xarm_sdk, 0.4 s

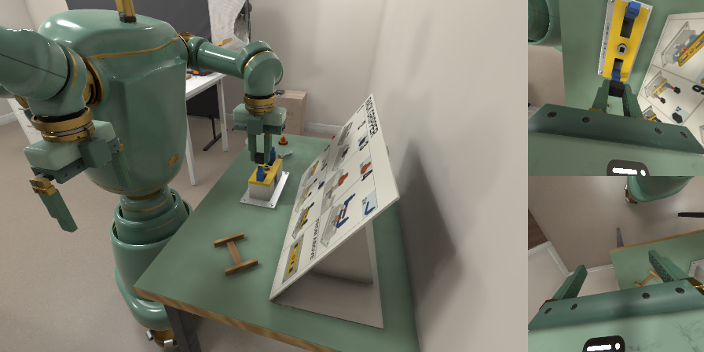R 287 -379 973, 0 0 -100, 0 100 0, 110. L 480 -90 932, 0 0 -100, 100 -1 0, 23. Base. Camera 659 -643 1254, -25 80 -55, 96 29 -1
right.set_servo_cartesian([286.9, -379.0, 972.6, 180.0, -0.1, 180.0])
right.set_gripper_position(850)
left.set_servo_cartesian([479.7, -90.0, 932.2, -179.9, 0.0, 89.7])
left.set_gripper_position(181)
base.move(0.0, 0.0, 0.0)

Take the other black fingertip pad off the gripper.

right.set_servo_cartesian([287.0, -379.1, 972.6, 180.0, 0.0, 180.0])
left.set_servo_cartesian([461.8, -91.6, 931.7, -179.9, 0.0, 89.7])
left.set_gripper_position(4)
base.move(0.0, -0.1, 0.0)
